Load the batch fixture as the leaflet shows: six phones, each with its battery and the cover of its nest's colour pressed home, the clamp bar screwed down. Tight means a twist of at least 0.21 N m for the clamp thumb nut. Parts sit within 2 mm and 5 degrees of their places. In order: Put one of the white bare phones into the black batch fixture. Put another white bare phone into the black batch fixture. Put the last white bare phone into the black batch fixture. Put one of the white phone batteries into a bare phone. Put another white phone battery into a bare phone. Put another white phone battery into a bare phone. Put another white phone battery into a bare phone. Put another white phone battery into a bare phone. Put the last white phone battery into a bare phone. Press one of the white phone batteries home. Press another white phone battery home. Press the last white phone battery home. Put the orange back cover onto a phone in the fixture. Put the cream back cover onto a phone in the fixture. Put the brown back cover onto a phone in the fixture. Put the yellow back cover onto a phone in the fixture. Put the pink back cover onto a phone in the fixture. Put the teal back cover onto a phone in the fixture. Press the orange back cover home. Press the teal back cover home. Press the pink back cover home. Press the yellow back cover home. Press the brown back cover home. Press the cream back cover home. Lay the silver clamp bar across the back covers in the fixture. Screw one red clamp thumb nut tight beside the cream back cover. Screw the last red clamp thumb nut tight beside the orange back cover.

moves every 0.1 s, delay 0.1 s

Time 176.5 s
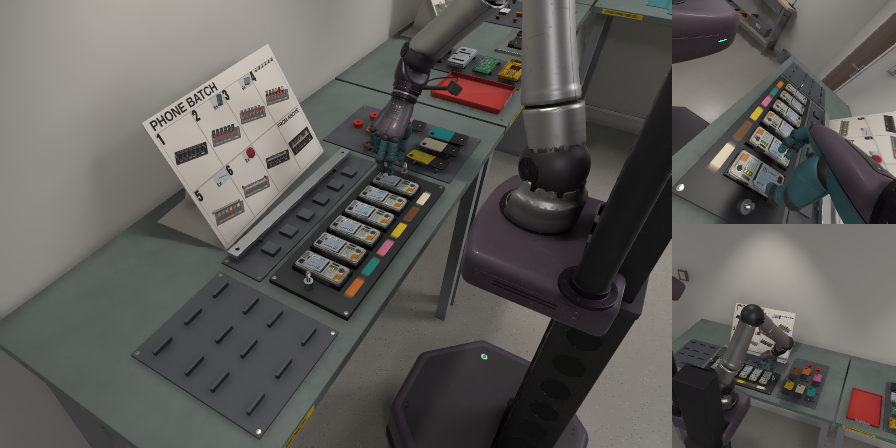C542 R533667491500600500448500414047t525520625i525584626m506580626r490539567l478539559e581550470

Rt534564461i501547477m498558484r493578546l487543544
Rt502560456i500527482m498546480r493597515l478576523
Rt486539471i500510492m499525485r496572486l485573495
Rt489515489i500506494m500511491r499529483l495532489
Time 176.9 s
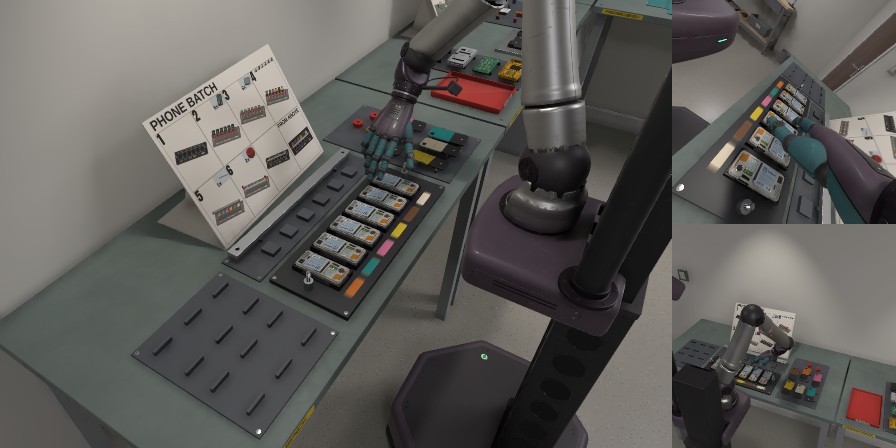C542 R533667491500600500448500414032t568593581i526637603m504643612r483625614l461597602e581550470

Rt496501501i497493507m500499501r500509492l500509493
Rt497486510i491464523m499457518r501481511l501494504
Rt488473513i491430527m500411503r504429513l506465512
Rt477461507i495426514m502408464r507405479l515430495
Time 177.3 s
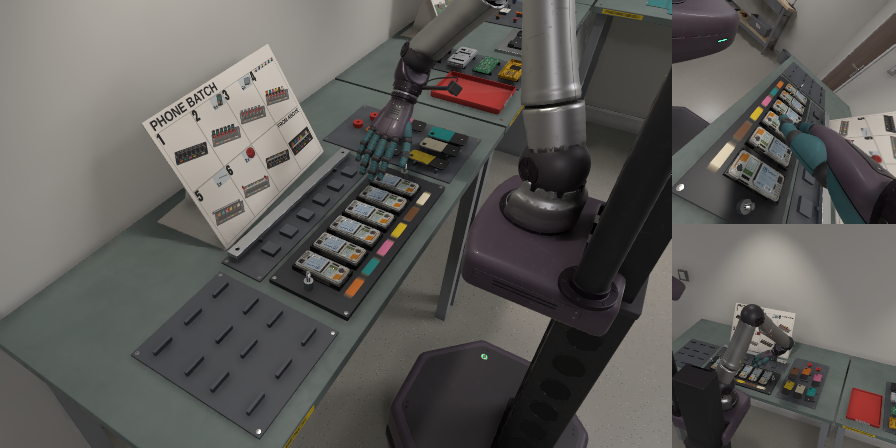C542 R533667491500600500448500414010t557593584i519617619m504619623r483626612l460611595e581550470

Rt469458495i500446500m502445453r506430453l516434466
Rt476470492i501476497m502485470r503473455l504463461
Rt486484496i500494499m501497492l504492476
Rt495495498i500498499m500500494r500500492l504500493
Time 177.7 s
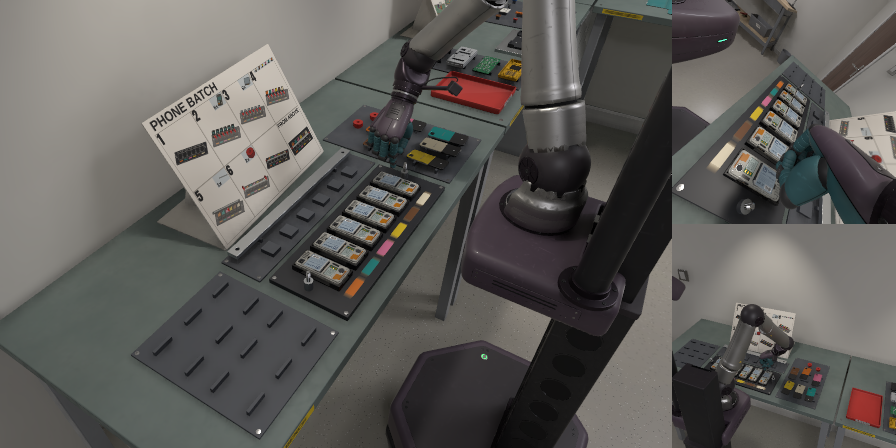C542 R533667491500600500448500414000t525548582i517552626m506544579r490540571l476538566e581550470

R501500499t498498498i500496499l502501495
R501503500
R502507501t499499499i500497499
R503514502i500499500
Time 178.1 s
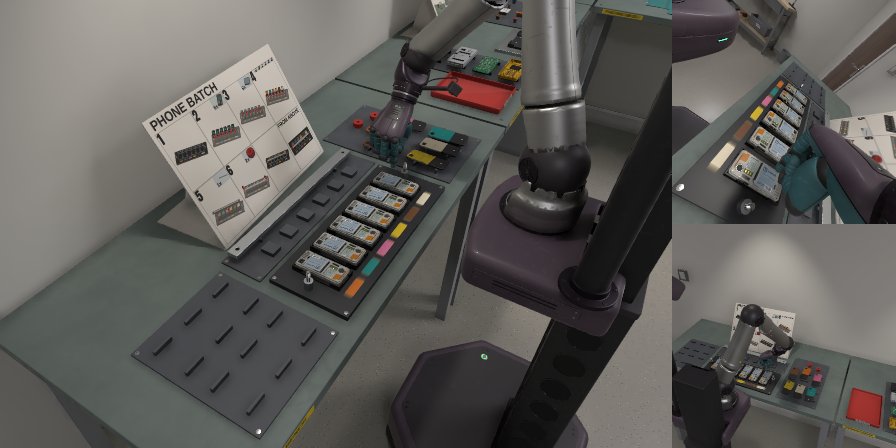C542 R533667491500600500448500414000t521545580i517549625m506544574r490540566l478539560e581550471

R504519503e492508512
R503520502
R503518502
R502513501
